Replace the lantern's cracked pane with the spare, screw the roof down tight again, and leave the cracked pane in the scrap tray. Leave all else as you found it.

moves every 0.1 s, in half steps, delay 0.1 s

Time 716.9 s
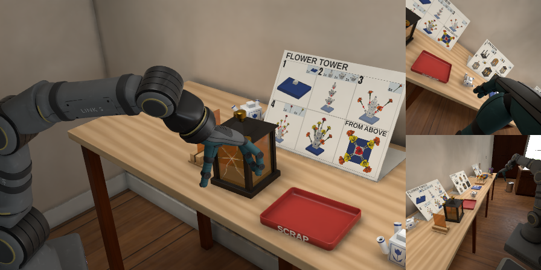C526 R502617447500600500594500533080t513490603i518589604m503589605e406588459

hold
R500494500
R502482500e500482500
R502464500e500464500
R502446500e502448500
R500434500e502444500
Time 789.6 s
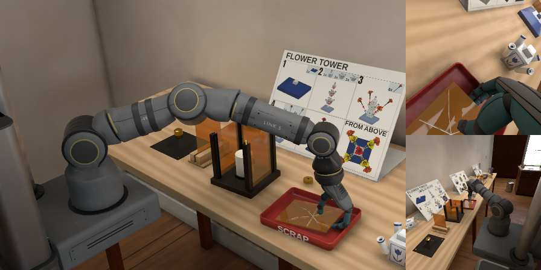C526 R558687505465589530568546442031t512518604i520562605m505561605e482614526

hold
hold
R500498500
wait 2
Rm500501500
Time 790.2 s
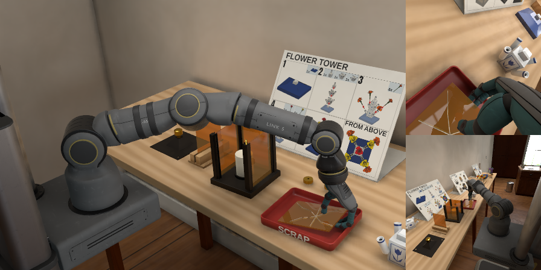C526 R560686503465589530568546442030t512518604i520561605m506560605e483617523

R506496497
R512492490
R514490487
hold
hold
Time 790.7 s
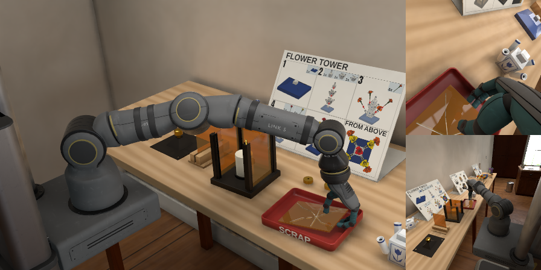C526 R561685502465589530568546442030t512518604i520561605m506560605e484619521

hold
hold
R502472500t500501500i500499500m500499500
R502442500498500498500t501510498i499495499m500495498
R499406504495500495500t502519495i499491498m499490497
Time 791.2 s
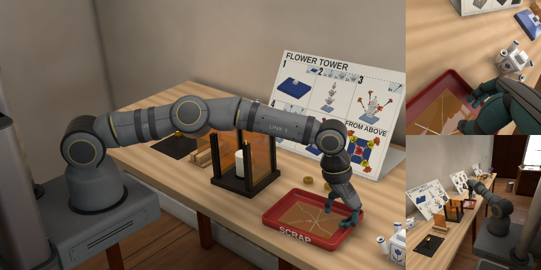C526 R562684501465589530568546442030t512518604i520561605m505560605e484620520

R490384512495502493500t503525492i499488497m499488496
R480372526492502491500t499493502i501502501m500504502
R471370542492502491500
R461380564490502492500i501507502
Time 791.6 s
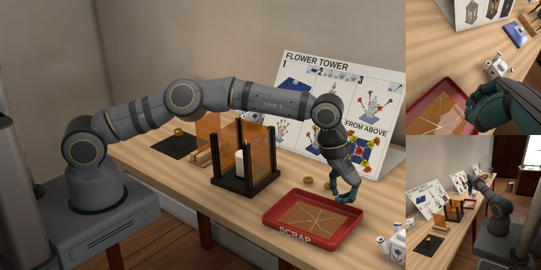C526 R561667503469591528569542440002t514536600i519552603m505551603e481608524

R449398580490502492500
R436428597490502492500e416412590
R424458609490502492500e404420590
R415478617490502492500e397432583
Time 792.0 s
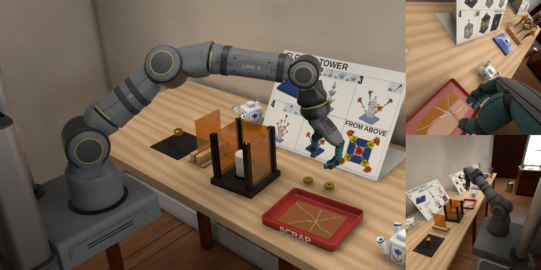C526 R554649514475594523570534438026t512520604i520558605m505559606e470592536

R413490619492502491500e394444569
R417496618492502491500
R421500616490502492500
R419500614490502492500
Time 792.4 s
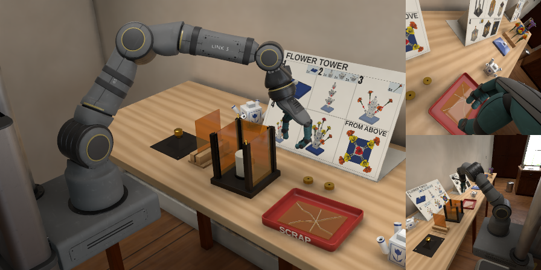C526 R540646533481596519571527435026t512520604i520558605m505559606e452581549

R417500614490502492500
R413498615490502492500
R411498615490502492500
R413498615490502492500
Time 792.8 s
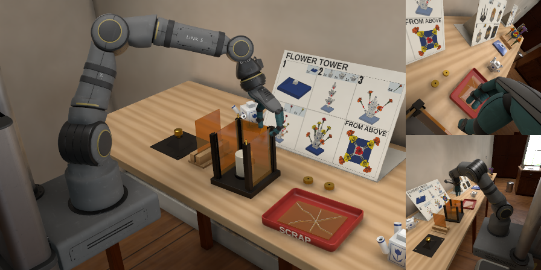C526 R526647552486598514572520433026t512519604i520558605m505559606e437577555

R414502613491502494500
R418504612491502494500
R420504610491502494500e435522536
R420502610490502492500e438528537
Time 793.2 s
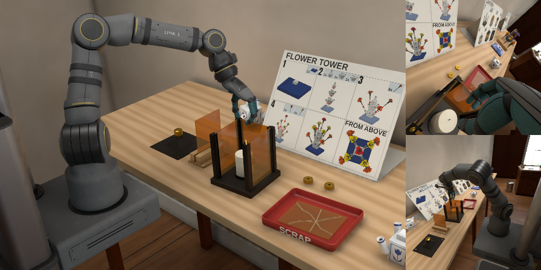C526 R512647571491599509572512431026t512519604i520558605m505559606e424577560

R418500610490502492500e439530535
R416500610492502491500e447532532
R419504606493502493500e455536532
R432510589493500493500
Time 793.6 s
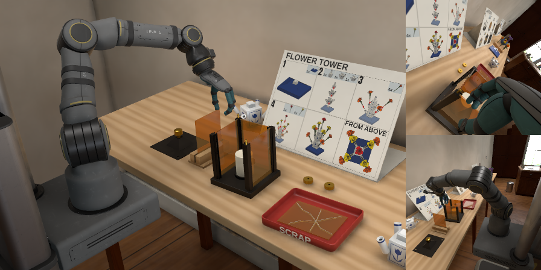C526 R499647589497600503571505430026t512519604i520558605m505559606e414582566

R451516568495500495500
R472516539
hold
hold
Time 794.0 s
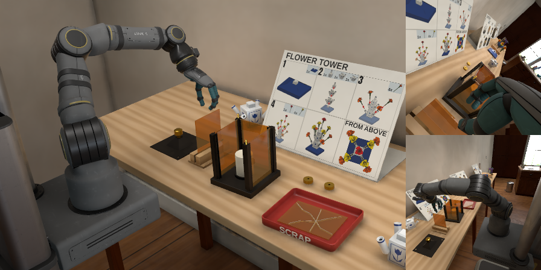C526 R489649602501600500571500430026t512519604i520558605m505559606e409587570

hold
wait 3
R504500497
hold
hold
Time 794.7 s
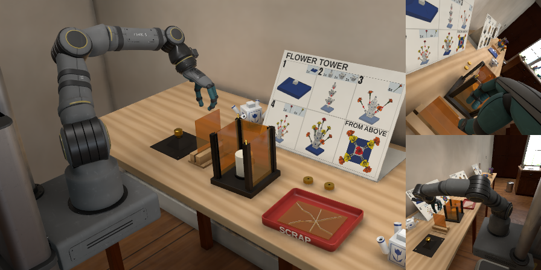C526 R489649603500600500571500430026t512519604i520558605m505559606e409588570

hold
R502516500500498500500
R502534502500496500500
R500546502
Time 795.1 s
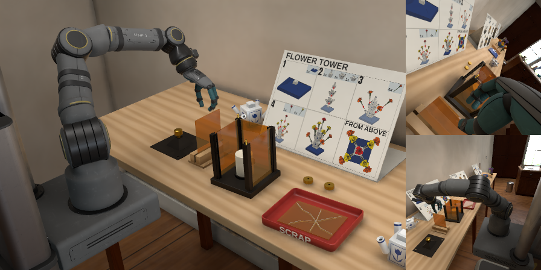C526 R489651602500600500572500430026t512519604i520558605m505559606e409588570

R498546502t500503500i500497500m500497500
R498542500t500505500i500495500m500494500
R500536498t500505500i500495500
R502524498t500505500i500495500m500494500
